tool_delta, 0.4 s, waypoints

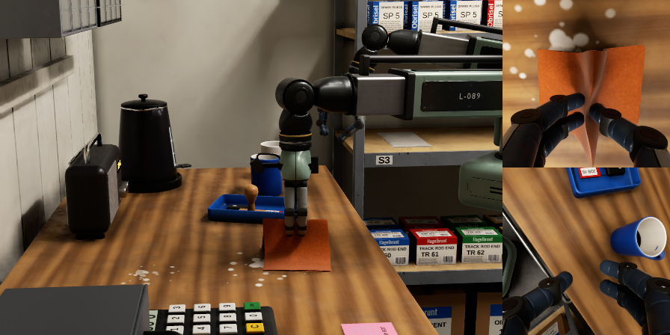R 195 327 1797, -40 91 -9, -84 -33 43, 28, tips 0 -23 146, 12 22 147, -12 22 147. L 77 421 1351, 0 100 -2, 5 2 100, 4, tips 0 12 147, 12 -9 148, -12 -9 148. Camera 1365, 0 22 97, 100 1 0

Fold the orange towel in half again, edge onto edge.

R500500500t500500500i500500500m500501500 L500496449501500500496t500487494i500510496m500510496
